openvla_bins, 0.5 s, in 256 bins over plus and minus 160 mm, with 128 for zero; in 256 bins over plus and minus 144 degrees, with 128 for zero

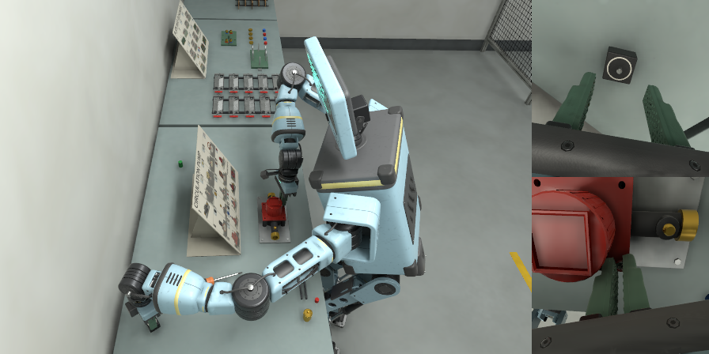R 64 93 1608, -11 75 65, -31 -64 70, 7. L -351 422 1251, -4 71 70, 61 57 -55, 50. Base. Camera 1260, 4 -71 -70

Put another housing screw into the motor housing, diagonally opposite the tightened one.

129 126 126 125 127 130 52 128 128 128 128 128 128 115 128 128 128
